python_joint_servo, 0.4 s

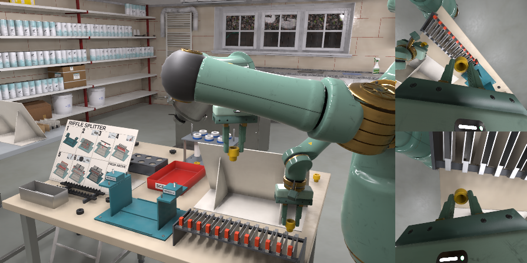R joints 76 7 -116 89 -127 73 -71, 362 -2 89, 1 1 -100, 64 77 1, 31. L joints 111 52 -104 117 134 -104 71, 391 225 374, 0 0 -100, 43 90 0, 30. Torso joints 510. Base. Camera -275 786 663, 80 -53 -27, -55 -83 1
right.servo_j([1.332, 0.127, -2.028, 1.551, -2.222, 1.278, -1.245])
right.gripper.move(0.031)
left.servo_j([1.933, 0.903, -1.811, 2.041, 2.333, -1.813, 1.232])
left.gripper.move(0.030)
torso.move(0.510)
base.move(0.000, 0.000, 0.000)

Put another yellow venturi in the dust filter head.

right.servo_j([1.518, 0.181, -1.949, 1.735, -2.129, 1.413, -1.255])
right.gripper.move(0.027)
left.servo_j([1.936, 0.903, -1.810, 2.042, 2.336, -1.815, 1.234])
left.gripper.move(0.026)
torso.move(0.509)
